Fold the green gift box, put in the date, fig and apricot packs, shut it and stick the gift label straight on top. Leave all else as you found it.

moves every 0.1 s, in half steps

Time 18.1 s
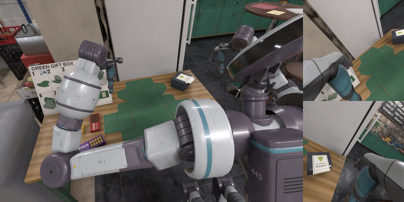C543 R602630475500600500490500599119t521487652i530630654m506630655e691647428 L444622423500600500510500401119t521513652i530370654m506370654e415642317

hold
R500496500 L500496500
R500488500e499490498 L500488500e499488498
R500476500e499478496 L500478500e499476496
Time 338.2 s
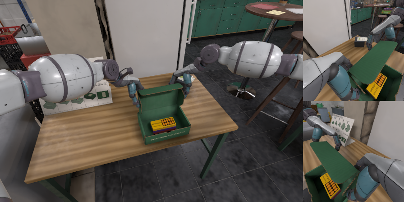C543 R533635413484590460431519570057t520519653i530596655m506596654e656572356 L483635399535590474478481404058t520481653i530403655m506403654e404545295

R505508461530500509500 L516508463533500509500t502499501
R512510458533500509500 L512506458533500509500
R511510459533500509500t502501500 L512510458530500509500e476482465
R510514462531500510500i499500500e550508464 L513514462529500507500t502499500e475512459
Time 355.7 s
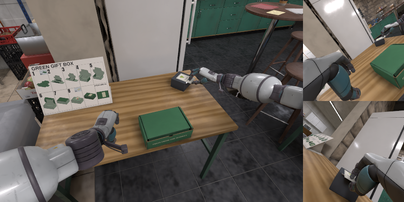C543 R568659477443571542443430542010t521541653i530571655m506573654e651597349 L457635353499594534504534406057t521481653i530403655m506403654e382564227

Rt500501500i500499500m500499500
Rt501507498i500497498m500498499
R500502500t501506498
Rt500506499i500496499m500498500
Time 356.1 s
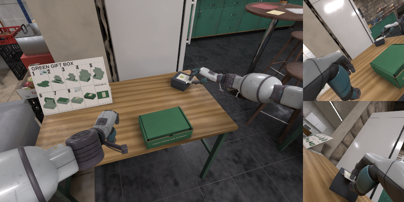C543 R568658477443571542443429542008t522543652i530570654m506572654e651597349 L457635353499594534504534406057t521481653i530403655m506403654e382564227

Rt500503499i500496499m500497499
Rt500503500
hold
Ri500497499
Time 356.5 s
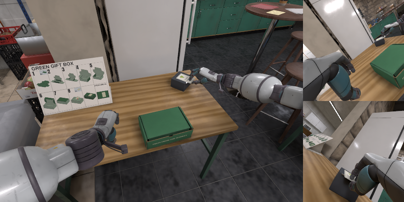C543 R568658477443571542443429542008t521542653i530569654m506572654e651597349 L457635353499594534504534406057t521481653i530403655m506403654e382564227

hold
hold
Rt500505498
Rt500506498i500496499
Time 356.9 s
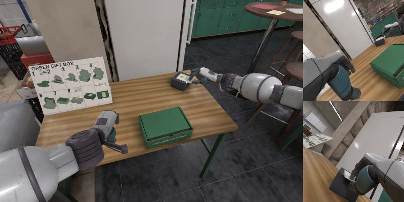C543 R568658477443571542443429542007t521543653i530569654m506572654e651597349 L457635353499594534504534406057t521481653i530403655m506403654e382564227

Rt501507498i500495498m500496499
R499502498
R502494496t501507498i500494498
R506488494t501508498m500496498
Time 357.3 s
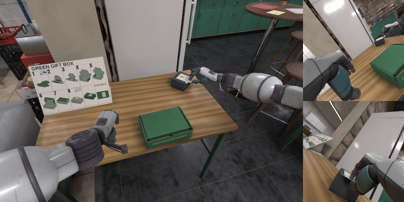C543 R568657477443571542443429542002t521546652i530568654m506570654e651597349 L457635353499594534504534406057t521481653i530403655m506403654e382564227

R506488494i499493498m501496498
Rt501506498i499492497
R503498498t501507498m500497499
Rt501508498i500493497
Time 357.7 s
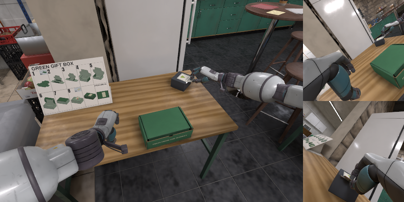C543 R569656476443571542443429542000t522548651i529566653m506568653e653596348 L457635353499594534504534406057t521481653i530403655m506403654e382564227

R502500499
R515490490m500497499
R530474480i500492497
R546452469t501508497
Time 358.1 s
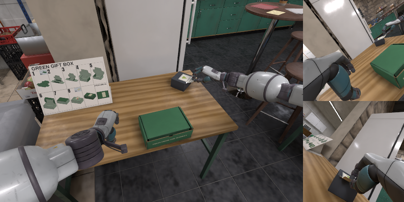C543 R572653474444571542443430542000t521549652i530564653m506567653e658595347 L457635354499594534504534406057t521481653i530403655m506403654e382564227

R549436462i500494498
R547424463m501497499
R537420465
R515426461501502502500
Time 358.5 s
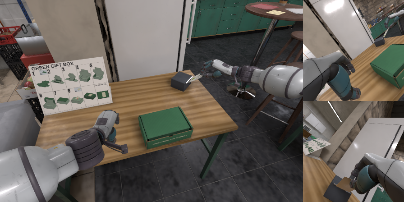C543 R581638466444571543443430542000t521548652i530564653m506567653e674585340 L457635353499594534503534406057t521481653i530403655m506403654e382564227

R490442453501506502500
R469466444502510503500
R456486435502512503500
R450502430502514503500
